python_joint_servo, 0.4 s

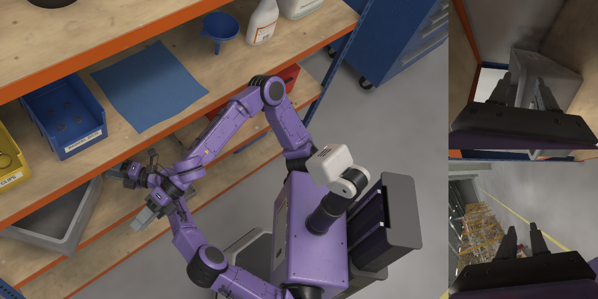R joints 143 24 58 103 108 24 106, 544 75 334, 54 67 -51, -27 -43 -86, 28. L joints 102 -13 61 59 10 63 0, 705 -157 178, 97 -16 -19, -19 3 -98, 47. Torso joints 384. Camera 406 487 1475, -5 -52 -85, -99 -11 13
right.servo_j([2.501, 0.419, 1.017, 1.795, 1.885, 0.419, 1.841])
right.gripper.move(0.028)
left.servo_j([1.787, -0.235, 1.058, 1.036, 0.181, 1.093, 0.000])
left.gripper.move(0.047)
torso.move(0.384)

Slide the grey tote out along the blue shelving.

left.servo_j([1.735, -0.272, 1.063, 0.909, 0.196, 1.015, -0.014])
